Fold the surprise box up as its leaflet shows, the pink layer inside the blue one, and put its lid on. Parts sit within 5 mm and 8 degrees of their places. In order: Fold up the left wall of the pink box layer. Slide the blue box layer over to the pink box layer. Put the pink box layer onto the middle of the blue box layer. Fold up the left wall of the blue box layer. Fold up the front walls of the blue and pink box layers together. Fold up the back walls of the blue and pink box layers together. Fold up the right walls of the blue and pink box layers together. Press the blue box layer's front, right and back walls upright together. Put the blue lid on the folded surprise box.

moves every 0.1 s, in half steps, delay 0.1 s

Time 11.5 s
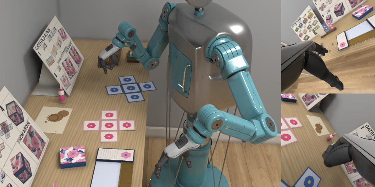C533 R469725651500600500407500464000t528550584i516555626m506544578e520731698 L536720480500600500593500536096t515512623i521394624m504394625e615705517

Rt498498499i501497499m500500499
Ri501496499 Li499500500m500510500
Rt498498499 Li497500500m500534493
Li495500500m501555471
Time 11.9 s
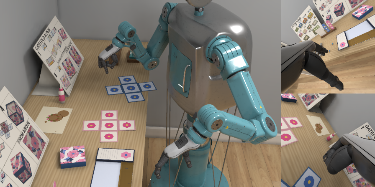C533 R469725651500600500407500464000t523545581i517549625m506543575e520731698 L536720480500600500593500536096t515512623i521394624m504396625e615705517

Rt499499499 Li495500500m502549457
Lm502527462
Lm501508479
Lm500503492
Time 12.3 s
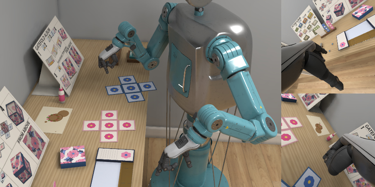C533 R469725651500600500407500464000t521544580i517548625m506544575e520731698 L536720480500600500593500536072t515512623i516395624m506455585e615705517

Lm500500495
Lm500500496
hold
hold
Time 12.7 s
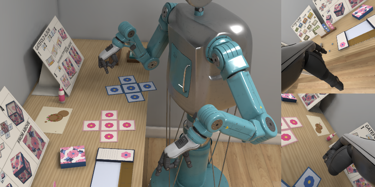C533 R469725651500600500407500464000t521544580i517548625m506544575e520731698 L536720480500600500593500536072t515512623i515395624m506457575e615705517

hold
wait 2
R502502482498484502500 L486504520498504500500t500495502i500510502
R502506462495470503500 L471510543498506500500t500490502i500516501
R504510442493462505500 L456514563498508500500t500489501i500516497
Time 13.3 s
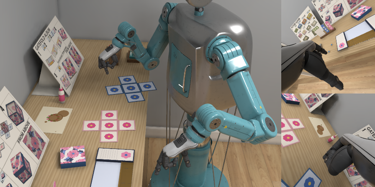C533 R469725649499600499409499458000t521544580i517548625m506544575e520731698 L534721482501600499594500534066t515510624i515400625m506457574e615705517

R506512430491462504500 L446516573498508502500t500489500i500512491
R507514424491462504500 L441520578498508502500t500491495i501511483
R507516424491462504500 L441522580498508502500t500490490i501510486
R505516426493460505500 L439522579498508502500t500488483i501509492
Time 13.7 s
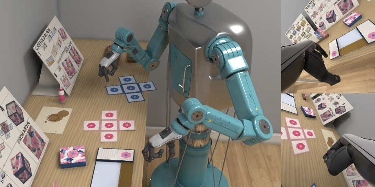C533 R470728634497600493424493435000t521544580i517548625m506544575e520731695 L523725498500600497596500529041t516495623i516421612m506457574e611707517

R505514426493460507500 L437520579498508502500t500490486i500503498
R507514426491462506500 L435520578498508500500t500492494e439526508
R509514424491462504500 L437520577498508500500t500496501i501506498m500500499
R509514424491462504500 L439520577498508502500t500500499i500502500m500499500
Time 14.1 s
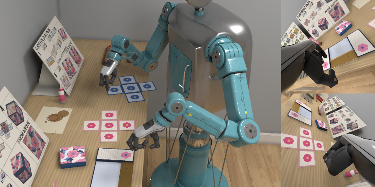C533 R472731619496599487446487417000t521544580i517548625m506544575e518731692 L510729514500600495597501524027t516483608i516426608m506457574e601711517

R507514426491462504500e473490482 L441522578498508502500t500499497
R507518428491462504500e466484489 L441522578500508502500t500500497m500500501
R504526429491462504500 L442522576498508502500t501498499
R502540439491462504500 L441522578498508502500t500496499i500504499m500500499
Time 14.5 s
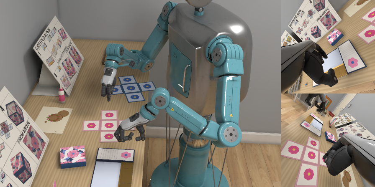C533 R473735603498598481471481406000t521544580i517548625m506544575e513729687 L497734530499600494598502518025t516482606i517428608m506456575e587717522

R501550453491460504500 L441526580498508502500t501490498i502510497m500500497
R501548476491460504500 L439528577498508500500t499500500i500500499m500500499
R500540492493464505500 L442534576498508500500t500501501i499496501m500500501
R498524500495478503500 L445542568498508502500
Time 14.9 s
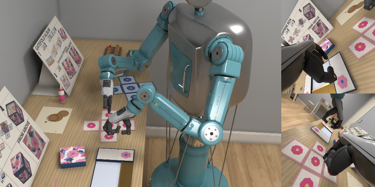C533 R474744595501597476499476403000t521544580i517548625m506544575e509727685 L484739546499600491599502512017t516477606i517432606m506456573e573722530

L451550559498508502500
L468552534498508502500i500499500
L485548513498508502500
L498530502
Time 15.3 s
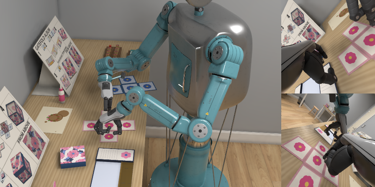C533 R474746595502597474505474404000t521544580i517548625m506544575e508726685 L476749556499599490600502507021t516478607i517428607m506456574e565724539

hold
hold
L500500498
hold
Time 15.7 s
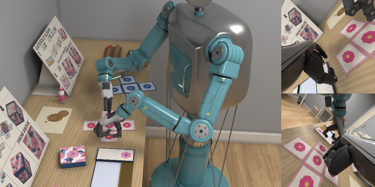C533 R474746595502597474505474404000t521544580i517548625m506544575e508726685 L476752556498599489600502505022t516478607i517428607m506456574e567725539

hold
R500518500 L500508498
R500536502500500502500 L500518498
R502542500 L500526498
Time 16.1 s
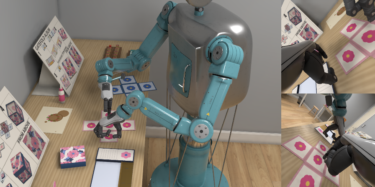C533 R474749595502597474505474403000t521544580i517548625m506544575e508726685 L476753556498599489600502505022t516478607i517428607m506456574e567725539

R502538500 L503528496
R502530498 L503524496
R502524500 L503518496
R500518500
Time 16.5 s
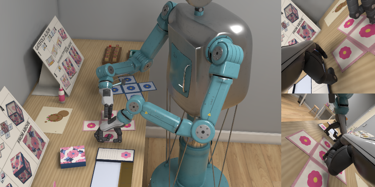C533 R474756595501597474505474404000t521544580i517548625m506544575e511728686 L476758555498599489600502505022t516478607i517428607m506456574e569726540

R500514500 L500504498
hold
R500508502
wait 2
R502510502i499501500 L497508504500500502500
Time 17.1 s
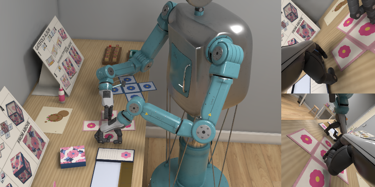C533 R474757595501596474506473404000t521544580i518548624m506544575e511728686 L476759555498599489600503505022t516478607i517428607m506456574e569726540

L496516507
L496516511
Ri499502501 L497508516
L498502518
